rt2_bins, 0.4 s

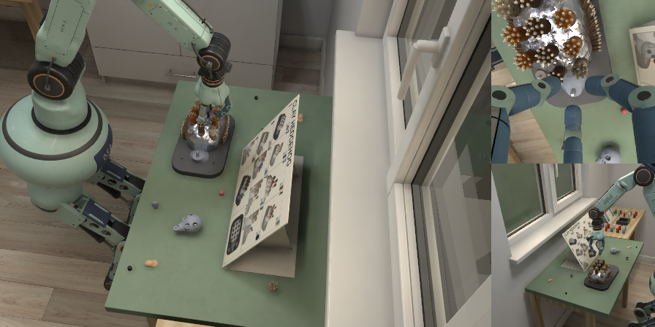R 370 42 173, -9 12 -99, 65 -75 -15, 28, tips 0 -22 147, 19 11 146, -19 11 147. Base. Camera 582 -958 1210, -7 62 -78, 99 13 2

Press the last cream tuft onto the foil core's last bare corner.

0 128 128 128 128 128 128 205 128 128 128 128 128 128 128 128 128 132 100 128
